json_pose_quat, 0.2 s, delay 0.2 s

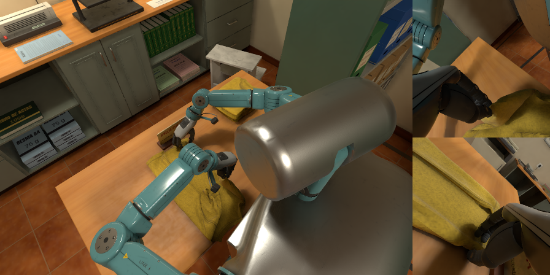R 575 -158 16, 0 1 -100, 31 95 1, 26, tips 15 27 125, 21 68 126, 4 67 125. L 320 -98 114, 0 0 -100, 18 98 0, 0, tips 14 -38 125, 22 -48 125, 6 -48 125. Base. Camera 76 246 880, 41 -44 -80, -77 -63 -5
{"right": {"position": [0.575, -0.158, 0.016], "rotation": [0.001, -0.159, -0.987, -0.007], "gripper": 0.026, "thumb": [0.015, 0.027, 0.125], "index": [0.021, 0.068, 0.126], "middle": [0.004, 0.067, 0.125]}, "left": {"position": [0.320, -0.098, 0.114], "rotation": [0.000, -0.089, -0.996, 0.002], "gripper": 0.000, "thumb": [0.014, -0.038, 0.125], "index": [0.022, -0.048, 0.125], "middle": [0.006, -0.048, 0.125]}, "base": [0.000, 0.000, 0.000]}

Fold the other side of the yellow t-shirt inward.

{"right": {"position": [0.574, -0.159, 0.012], "rotation": [0.003, -0.159, -0.987, -0.002], "gripper": 0.010, "thumb": [0.015, 0.035, 0.125], "index": [0.021, 0.056, 0.125], "middle": [0.004, 0.060, 0.125]}, "left": {"position": [0.320, -0.099, 0.114], "thumb": [0.019, -0.070, 0.109], "index": [0.018, -0.028, 0.114], "middle": [0.005, -0.039, 0.119]}}
